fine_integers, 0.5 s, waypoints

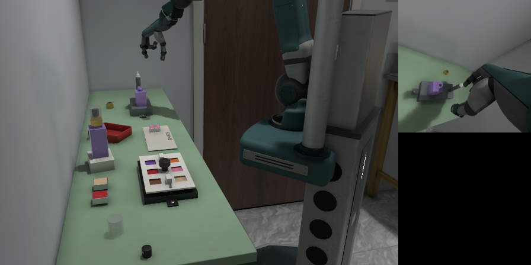R 592 19 1015, 6 -11 -99, 99 17 4, 35, tips 15 12 124, 15 81 125, 6 44 74. Camera -290 989 1218, 54 -76 -36, -82 -57 0
59222,1929,101455,19566,23093,-718,3496,1529,1230,12437,1496,8066,12528,608,4387,7409

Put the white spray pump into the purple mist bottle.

64219,1774,100455,15190,23631,-2091,2410,1525,1986,12401,1551,7128,12488,607,4386,7397
